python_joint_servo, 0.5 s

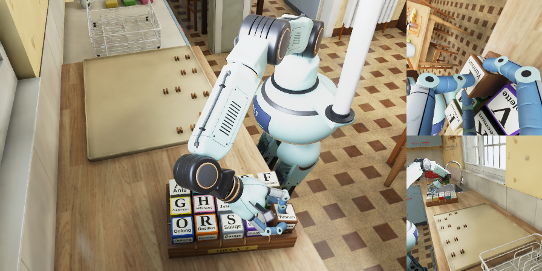R joints -45 59 58 36 93 46, 280 502 101, -75 13 -65, 64 -10 -76, 31, tips 0 -8 137, 31 4 144, -31 3 144. Torso joints 322. Base. Camera 575 886 764, -20 -70 -68, -96 27 0
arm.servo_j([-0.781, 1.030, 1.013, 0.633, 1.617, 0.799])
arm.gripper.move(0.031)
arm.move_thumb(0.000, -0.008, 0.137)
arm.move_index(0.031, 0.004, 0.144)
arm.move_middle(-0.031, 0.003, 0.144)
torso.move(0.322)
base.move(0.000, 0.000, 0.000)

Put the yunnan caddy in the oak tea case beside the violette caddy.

arm.servo_j([-0.790, 0.988, 1.027, 0.639, 1.635, 0.823])
arm.gripper.move(0.066)
arm.move_thumb(0.000, -0.035, 0.145)
arm.move_index(0.038, 0.019, 0.147)
arm.move_middle(-0.039, 0.019, 0.147)
